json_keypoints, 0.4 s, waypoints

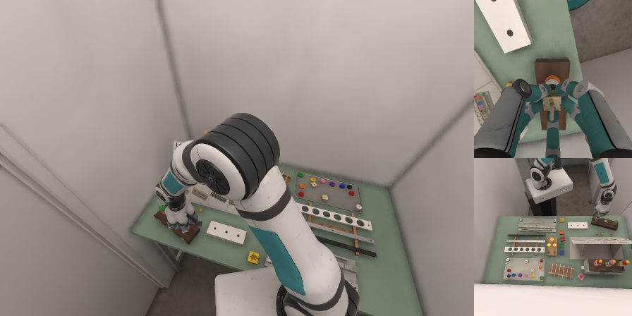R 413 340 120, 3 2 -100, 13 99 2, 22, tips 0 -18 147, 18 -6 147, 10 15 146, -12 17 148, -20 -6 147. Base. Camera 22 178 877, 69 -10 -72, -14 -99 0
{"arm": {"points": [409.4, 337.6, 240.0, 410.0, 318.8, 119.6, 415.3, 360.8, 120.5], "thumb": [0.0, -18.2, 146.6], "index": [18.4, -5.8, 147.3], "middle": [10.3, 15.0, 146.3], "ring": [-12.4, 16.9, 147.6], "little": [-19.6, -5.7, 147.3]}, "base": [0.0, 0.0, 0.000]}

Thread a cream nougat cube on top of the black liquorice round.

{"arm": {"points": [408.8, 337.4, 235.7, 410.5, 326.0, 115.5, 414.0, 353.3, 116.1], "thumb": [-1.0, -11.3, 143.1], "index": [9.8, 1.1, 142.3], "middle": [0.3, 5.9, 139.3], "ring": [-1.9, -0.1, 136.7], "little": [-3.6, 3.3, 137.8]}, "base": [0.1, -0.1, 0.000]}
